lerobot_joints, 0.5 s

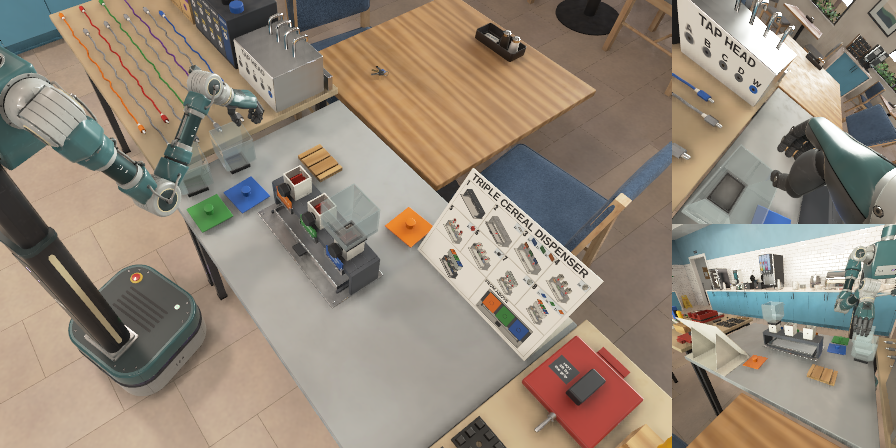R joints 15 13 -4 110 1 -90 23, 544 -218 188, -1 1 -100, 95 -30 -1, 28, tips 15 25 124, 21 69 126, 4 69 125, -13 69 121, -27 71 109. Torso joints 791. Base. Camera -283 -1125 1320, 48 33 -82, 57 -82 0
{"j1.pos": 14.8, "j2.pos": 13.1, "j3.pos": -3.9, "j4.pos": 110.0, "j5.pos": 0.7, "j6.pos": -89.7, "j7.pos": 22.6, "grip.pos": 30, "thumb_x.pos": 14.7, "thumb_y.pos": 25.2, "thumb_z.pos": 124.3, "index_x.pos": 21.5, "index_y.pos": 68.6, "index_z.pos": 125.6, "middle_x.pos": 3.8, "middle_y.pos": 68.7, "middle_z.pos": 125.3, "ring_x.pos": -12.6, "ring_y.pos": 69.3, "ring_z.pos": 121.1, "little_x.pos": -27.3, "little_y.pos": 70.7, "little_z.pos": 109.3, "t1.pos": 790.9, "forward.pos": 0.0, "left.pos": 0.0, "turn_left.pos": 0.0}

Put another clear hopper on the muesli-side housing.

{"j1.pos": 13.2, "j2.pos": 12.4, "j3.pos": -6.4, "j4.pos": 106.9, "j5.pos": 0.7, "j6.pos": -83.6, "j7.pos": 22.5, "grip.pos": 29, "thumb_x.pos": 14.8, "thumb_y.pos": 25.0, "thumb_z.pos": 124.3, "index_x.pos": 21.4, "index_y.pos": 68.6, "index_z.pos": 125.6, "middle_x.pos": 3.8, "middle_y.pos": 68.7, "middle_z.pos": 125.3, "ring_x.pos": -12.6, "ring_y.pos": 69.3, "ring_z.pos": 121.1, "little_x.pos": -27.0, "little_y.pos": 70.6, "little_z.pos": 109.3, "t1.pos": 791.5, "forward.pos": 0.0, "left.pos": 0.0, "turn_left.pos": 0.0}
